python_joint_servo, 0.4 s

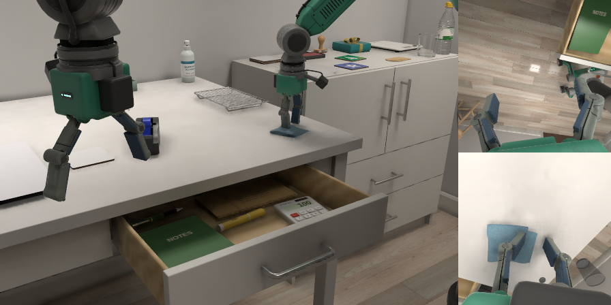R joints 122 19 27 93 -51 -47 47, 548 -264 133, 0 -4 -100, -12 -99 4, 34. L joints 155 15 -21 105 -5 -47 -22, 443 497 288, 0 0 -100, 0 -100 0, 116. Torso joints 241. Base. Camera 37 858 524, 50 -79 -37, -85 -53 0
right.servo_j([2.136, 0.333, 0.464, 1.622, -0.892, -0.813, 0.814])
right.gripper.move(0.034)
left.servo_j([2.708, 0.257, -0.375, 1.829, -0.081, -0.816, -0.392])
left.gripper.move(0.116)
torso.move(0.241)
base.move(0.000, 0.000, 0.000)

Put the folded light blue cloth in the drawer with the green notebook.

right.servo_j([2.180, 0.335, 0.470, 1.637, -0.871, -0.843, 0.808])
